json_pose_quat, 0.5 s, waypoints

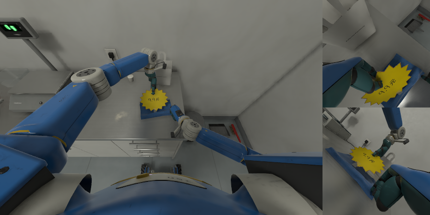R 496 -66 938, 47 17 -87, 82 29 50, 0, tips 21 44 81, 17 47 124, 6 43 75. L 606 51 1007, -72 0 -70, -70 0 72, 0, tips 15 -40 124, 22 -51 125, 4 -51 125. Base. Head 0 55. Camera 126 -1 1530, 57 0 -82, 0 -100 0
{"right": {"position": [0.496, -0.066, 0.938], "rotation": [0.149, 0.556, 0.790, 0.212], "gripper": 0.000, "thumb": [0.021, 0.044, 0.081], "index": [0.017, 0.047, 0.124], "middle": [0.006, 0.043, 0.075]}, "left": {"position": [0.606, 0.051, 1.007], "rotation": [0.275, 0.650, -0.652, -0.277], "gripper": 0.000, "thumb": [0.015, -0.040, 0.124], "index": [0.022, -0.051, 0.125], "middle": [0.004, -0.051, 0.125]}, "base": [0.000, 0.000, 0.000], "head": [0.001, 0.962]}

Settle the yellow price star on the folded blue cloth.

{"right": {"position": [0.468, -0.043, 0.970], "index": [0.017, 0.047, 0.125], "middle": [0.006, 0.043, 0.076]}, "left": {"position": [0.614, 0.039, 1.042], "thumb": [0.016, -0.049, 0.121], "index": [0.021, -0.045, 0.123], "middle": [0.004, -0.048, 0.123]}}
